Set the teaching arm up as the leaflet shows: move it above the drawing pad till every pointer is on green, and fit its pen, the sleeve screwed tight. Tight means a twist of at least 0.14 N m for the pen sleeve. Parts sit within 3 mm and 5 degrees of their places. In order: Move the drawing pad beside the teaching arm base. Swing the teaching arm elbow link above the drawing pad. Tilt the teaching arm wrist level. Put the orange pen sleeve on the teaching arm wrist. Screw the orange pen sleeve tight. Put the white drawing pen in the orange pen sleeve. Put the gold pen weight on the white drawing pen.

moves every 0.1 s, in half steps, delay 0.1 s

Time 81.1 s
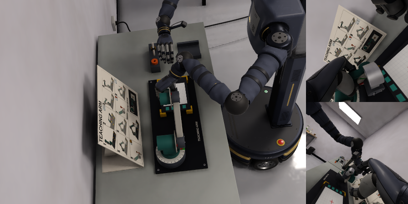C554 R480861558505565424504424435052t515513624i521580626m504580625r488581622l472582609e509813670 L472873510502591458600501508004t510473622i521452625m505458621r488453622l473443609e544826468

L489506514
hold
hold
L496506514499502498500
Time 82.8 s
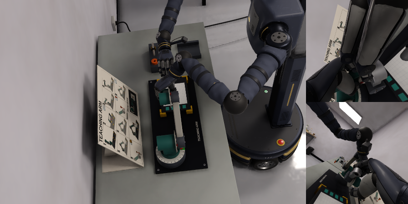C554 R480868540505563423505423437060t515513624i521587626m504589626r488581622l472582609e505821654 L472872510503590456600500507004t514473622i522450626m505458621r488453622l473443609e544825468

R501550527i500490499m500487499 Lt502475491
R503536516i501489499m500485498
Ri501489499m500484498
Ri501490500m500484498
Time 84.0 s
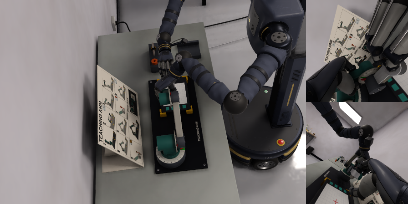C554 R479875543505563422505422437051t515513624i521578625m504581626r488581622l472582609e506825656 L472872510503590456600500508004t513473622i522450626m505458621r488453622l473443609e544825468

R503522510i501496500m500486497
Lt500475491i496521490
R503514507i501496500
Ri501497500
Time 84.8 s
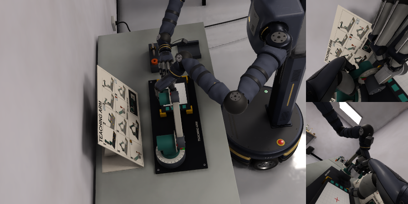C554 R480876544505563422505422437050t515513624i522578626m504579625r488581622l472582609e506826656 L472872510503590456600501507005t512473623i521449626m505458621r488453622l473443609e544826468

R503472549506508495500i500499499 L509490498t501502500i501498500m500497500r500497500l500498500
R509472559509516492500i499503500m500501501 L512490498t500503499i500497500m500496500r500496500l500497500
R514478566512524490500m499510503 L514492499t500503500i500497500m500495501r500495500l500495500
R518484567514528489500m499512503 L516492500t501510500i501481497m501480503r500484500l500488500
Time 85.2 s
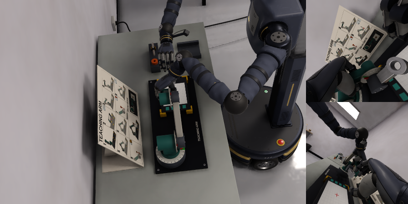C554 R480871555501567426495426433045t515513624i522578625m505569623r488581622l472582609e508821668 L472870509503590456600500508012t513477623i523445627m505455621r488450622l472441609e545825468

R518486567514528489500 L512480508t502517501i500469496m500474503r500475500l500480501
R516486567516528487500i500501500m500504501 L505466519i498471495m500472503r500471500e489480506
R516488567514530486500m500502500 L499452527t501508501i498485499m499482502l501488500
R517490566514528486500 L497444531t500499501i499499501m499488501l500493499
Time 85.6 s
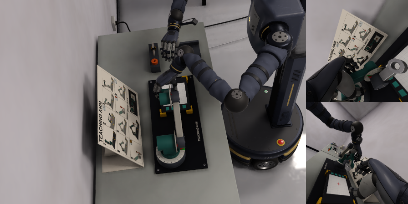C554 R483868570492575435474435429051t515513624i521580626m504580625r488581622l472582609e516820687 L474864512503590456600500507056t515492624i522416624m505427625r487423622l472421610e544823468

R516492567516528487500 L496444542504500499500t500495501i500504502
R513492567516528487500 L495452551507500499500
R510498566516530487500 L493466562511500501500
R506500562516530487500 L490482570517500502500e466492535
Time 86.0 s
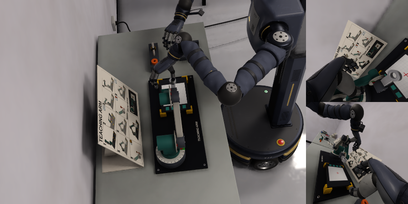C554 R486867586487583446452447430052t515513624i521580626m504580625r488581622l472582609e529832703 L472853522503591460600500507056t514489625i521418626m504418625r487418622l472416609e538818473

R502506560516530487500 L488498577520500502500e466496538
R499508560516530487500 L484508579521500501500
R499512560514530486500 L484516579521500501500
R498514558514528486500 L484520579520500502500
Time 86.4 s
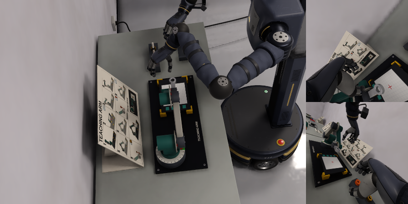C554 R487869600484590459432460439052t515513624i521580626m504580625r488581622l472582609e538834710 L470853539503596474600499507055t515488625i521418626m504418625r487418622l472416609e531818481

R497514557516528487500 L483524581520500502500
R497512557516530487500 L482526579517500502500
R497512557516530487500e513486510 L480532578514502501500
R497512557516528487500e512480511 L478534574513502503500
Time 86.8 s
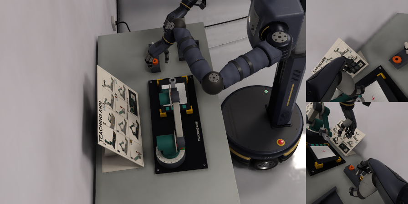C554 R486872613486595473416474452052t515513624i521580626m504580625r488581622l472582609e542832714 L466858557502599487600499507055t515488625i521418626m504418625r487418622l472416609e524822491

R497514557516528487500e510486510 L478536572511500501500
R497514557516530487500 L481540572508500501500
R497514559516530487500 L480540570510500502500e480516552
R497514559516528487500 L480542568510500502500e483520552
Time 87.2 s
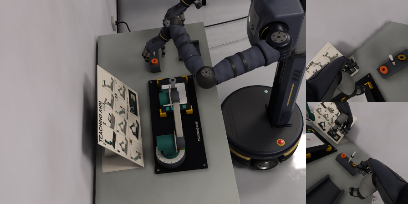C554 R486875626490599486405487470052t515513624i521580626m504580625r488581622l472582609e545829716 L461867574501600494600499507055t515488625i521418626m504418625r487418622l472416609e519827502

R498514555516528487500 L482544558507500502500e486524550
R498512548514526489500 L486546550506500501500
R497508538511518491500 L492546538
R497506525508512494500 L495546529
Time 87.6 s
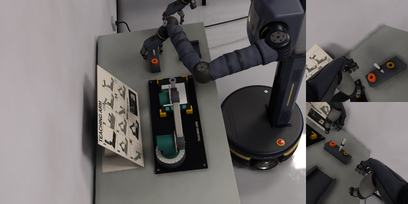C554 R486878639498600497401497489052t515513624i521580626m504580625r488581622l472582609e546828717 L457877586501600499600499507055t515488625i521418626m504418625r487418622l472416609e516832513

R500502513 L498540520501500502500
L499532511
R500500500500500500500 L501518504
hold
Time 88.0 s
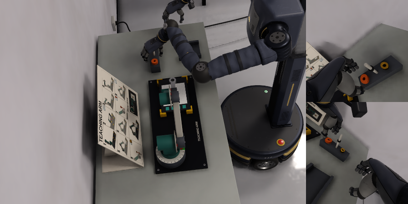C554 R486879641500600500400500493052t515513624i521580626m504580625r488581622l472582609e546828717 L457885590501600500600499507055t515488625i521418626m504418625r487418622l472416609e516837517

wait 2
Lt500501500i500499500
Lt500506501i500493501m500496501r500506498l501501500
Lt500514500i501488501m500488501r500524489l502516499
Lt501520499i502480499m501480500r502541465l506540484
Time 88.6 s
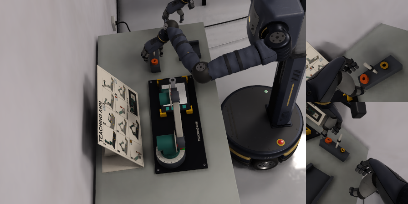C554 R486879641500600500400500493052t515513624i521580626m504580625r488581622l472582609e546828717 L457885590500600500600500507061t514491625i521414626m504416626r487421621l473417609e516838518

Lt501518498i502483498m502480499r503535451l506544462
Lr502518460l505527454
Li501496499r501503480l501508469
Lm500498500l500499488
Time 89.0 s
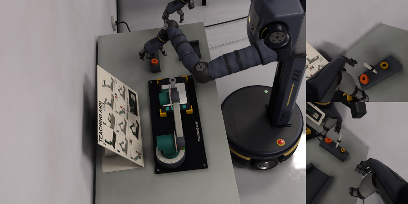C554 R486879641500600500400500493052t515513624i521580626m504580625r488581622l472582609e546828717 L457885590500600500600500507096t515511623i523395624m506395625r490461572l479463568e516838518

Lr500500498l501500498
L500514500t499488501i500508501m500509500r500499496l500499497
L500536497t499484501i500512501m500512500l500499497
L500548497i500513501m500512500
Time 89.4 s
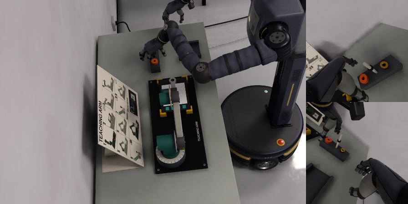C554 R486879641500600500400500493052t515513624i521580626m504580625r488581622l472582609e546828717 L457887590500600500600500507092t515506624i524399626m506398625r490460567l479461561e516838518

L502544499t500489500i500511500m500512500
L501532502t500487500i500511500m500512500e503510500
L500514500t500493500i500510500m500512500
Lt500495500i500509500m500506500
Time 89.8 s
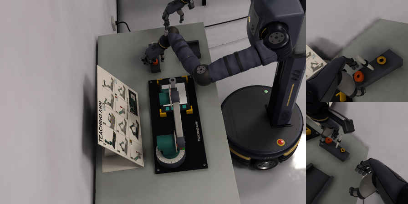C554 R486879641500600500400500493052t515513624i521580626m504580625r488581622l472582609e546828717 L457896590500600500600500507060t515489625i524415626m506414625r490460566l479461560e517842518

Lt500497500i500504500m500505500
Lt500498500i500501500m500502500
Lt501487499i499505499m500507499r500500498l500500498
Lt500496500i500505500m500505500r500501500l501500500
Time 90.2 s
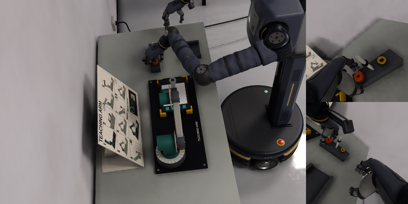C554 R486879641500600500400500493052t515513624i521580626m504580625r488581622l472582609e546828717 L457895590500600500600500507051t515486624i524420626m506420625r490460566l479461560e517842518

Lt500496500i500505500m500505500r500500501
Lt500498500i500505500m500504500r500500501l500500501
Lt500497500i500505500m500505500
Lt500496500i500506500m501500500
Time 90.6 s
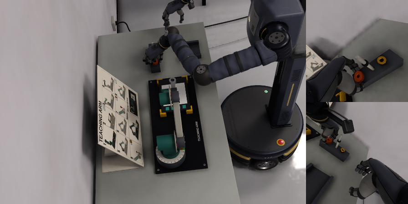C554 R486879641500600500400500493052t515513624i521580626m504580625r488581622l472582609e546828717 L457895590500600500600500507038t515479624i523427625m506425625r490460566l479461560e517842518

Lt500496500i500505500
Lt500496500i500500499m500499500
Lt500496500i500500499
Lt500498499i500504499m499502499
Lt501491498i499509499m500506499r500500498l500500498
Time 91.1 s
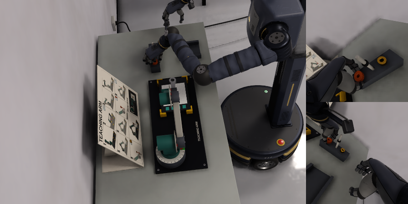C554 R486879641500600500400500493052t515513624i521580626m504580625r488581622l472582609e546828717 L457895590500600500600500507034t515475625i524427625m506425626r490460566l478461560e517842518

Lt501487497i499511499m500508498r500500497l501500497
Lt501488497
L500490500t501487497i499510498m500505499r500500497l501499497
L500468500t502485496i499511497m500505498r500500497
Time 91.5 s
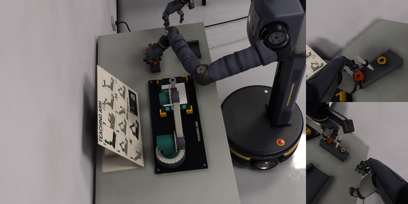C554 R486879641500600500400500493052t515513624i521580626m504580625r488581622l472582609e546828717 L457895590500600500600500507028t515473624i524430626m506430624r490460563l479461557e517842518

L500450500t502484496i499512497m500506498l500500498
R502498499 L500448500t502482495i499512497m500506498r500500497l500500498
L500462500
L500482500t503480494i498513497m499507498r500499497l500499498
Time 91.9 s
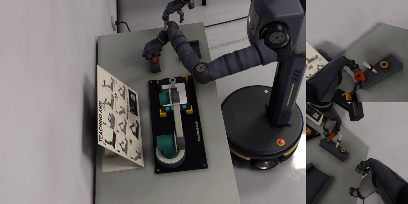C554 R486879641500600500400500493052t515513624i521580626m504580625r488581622l472582609e546828717 L457885590500600500600500507027t514473624i525431626m507431624r490460560l479460554e516838517

L500496500t503482495i498512497m499506499l500499498
Lt503486496i498510497m500504499l500499498
R500500500 Lr499499498l500499498
L501490494500496500500i498510498
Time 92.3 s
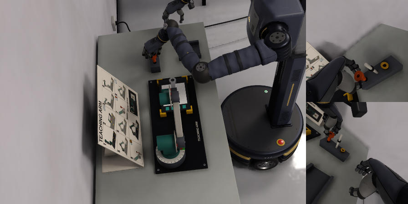C554 R486879641500600500400500493052t515513624i521580626m504580625r488581622l472582609e546828717 L457884590500600500600500507027t515473624i524431626m506431625r490459558l478459552e516837517

L501468486501490502500
L503442475501484502500r500498499e497468487
L504422463500478500500e497458484
L509414454500472500500t501485496i499512497e499454480
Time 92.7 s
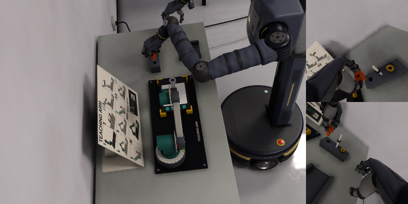C554 R486879641500600500400500493052t515513624i521580626m504580625r488581622l472582609e546828717 L457875586500600500599500516027t515473624i524431626m507431624r490458556l478458551e515834516

L517416445501468502500t502483495m499505498
L525428436501464502500t502480494i498514496m499506498
L535448425500464500500m500507498
L544466421500464500500e516464446
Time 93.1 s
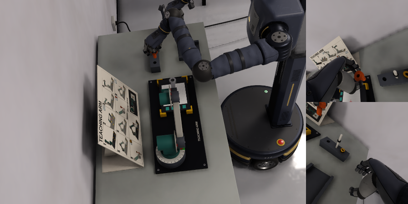C554 R486879641500600500400500493052t515513624i521580626m504580625r488581622l472582609e546828717 L461859573498600501592501540026t515473624i524431626m506431624r490457556l478458551e516826510

L553482416500462500500t503480494e525444436
L558492412500462500500e531438436
L559496414500464500500e537440437
L553500419500466500500e539444443
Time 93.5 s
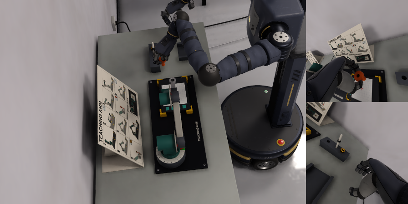C554 R486879641500600500400500493052t515513624i521580626m504580625r488581622l472582609e546828717 L473855555496600501577502564026t515473624i524431626m507432624r490457556l478458551e521816497

L543506429500472500500e538448454
L530514442502478499500e534460462
L516518456502486499500e525472474
L506516472499492498500e514482486
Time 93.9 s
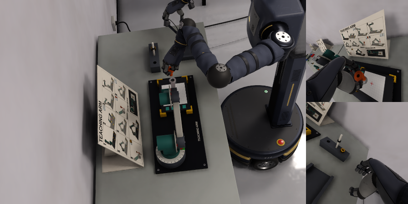C554 R486879641500600500400500493052t515513624i521580626m504580625r488581622l472582609e546828717 L481857541495600502563502577026t515473624i524431626m507432624r490457556l478458551e529805486

L501508486499496498500e505494496
L500502497e502498499
hold
hold
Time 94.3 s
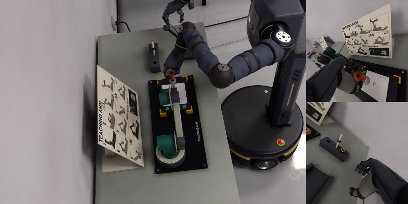C554 R486879641500600500400500493052t515513624i521580626m504580625r488581622l472582609e546828717 L481858538496600501561502579026t515473624i524431626m507432624r490457556l478458551e531803484

L503500500498500501500
L504500502497500503500e499486506
L504504502e501480507
L503508500e501486504
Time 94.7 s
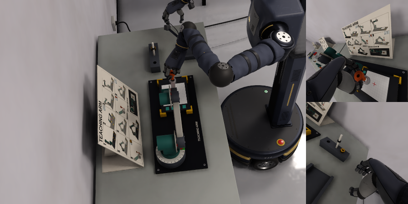C554 R486879641500600500400500493052t515513624i521580626m504580625r488581622l472582609e546828717 L481858538495600500561504579026t515473624i524431626m507432624r490457556l478458551e531802484

L502512499e500496503
L500514497
L499520498
L500526500
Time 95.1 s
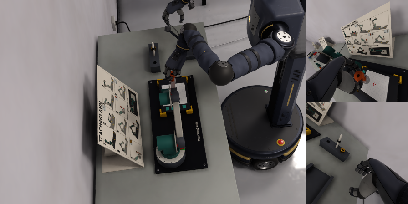C554 R486879641500600500400500493052t515513624i521580626m504580625r488581622l472582609e546828717 L482861538495600500561504579026t515473624i524431626m507432624r490457556l478458551e531800485

L500530500
L500526500500502500500
L502516499500506500500
L502504499500518500500
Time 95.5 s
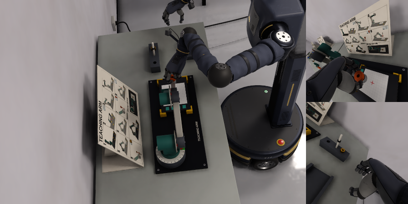C554 R486879641500600500400500493052t515513624i521580626m504580625r488581622l472582609e546828717 L482867538495600500562503578026t515473624i524431626m507432624r490457556l478458551e530803485

L502500499500552500500
L502500499500586500500
L502500496500602500500
L500500497500604500500
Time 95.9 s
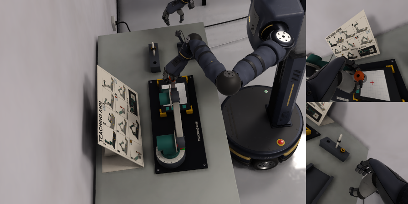C554 R486879641500600500400500493052t515513624i521580626m504580625r488581622l472582609e546828717 L482867538496600502591503542026t516472624i524431626m507432624r490457556l478458551e537805476

L502500499500598500500
L502500499502590499500e559512458
L502500499502582499500
L500500500502576499500
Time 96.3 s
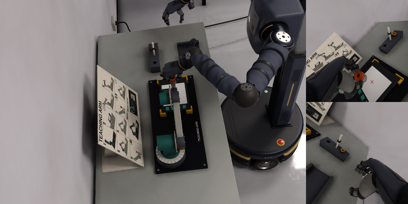C554 R486879641500600500400500493052t515513624i521580626m504580625r488581622l472582609e546828717 L482867537498600503596502472026t516472624i524431626m507432624r490457556l478458551e552809464

L500500500502572499500
L499500498503570500500
L497500500503570500500t501481494i499515496m499506498e485510507
L498500501500570500500
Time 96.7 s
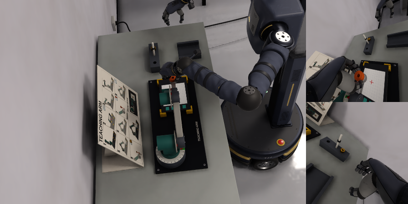C554 R486879641500600500400500493052t515513624i521580626m504580625r488581622l472582609e546828717 L482867537501600505568503427026t516472624i524431626m507432624r490457556l478458551e555811462

L498500501500576500500
L498502501500590500500
L498502501500600500500e432518550
L498500501500604500500t502483495i498514496m500504499
